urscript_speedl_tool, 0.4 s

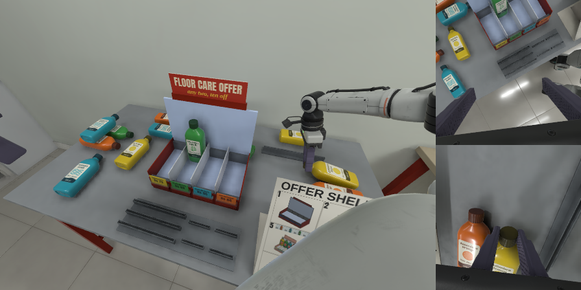R 359 527 444, 17 96 -24, 24 19 95, 32. L -321 153 193, 16 97 21, 79 0 -61, 128. Base. Head -30 43. Camera 591, 0 68 73, 100 0 0

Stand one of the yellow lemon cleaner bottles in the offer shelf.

speedl(in_tool([-0.050, -0.016, -0.090, -0.05, 0.59, -0.09]), a=5) # right
rq_move(255) # right
speedl(in_tool([0.000, 0.000, 0.000, 0.00, 0.00, 0.00]), a=5) # left
rq_move(0) # left
set_base([0.000, 0.000, 0.000])
set_head([0.00, 0.00])
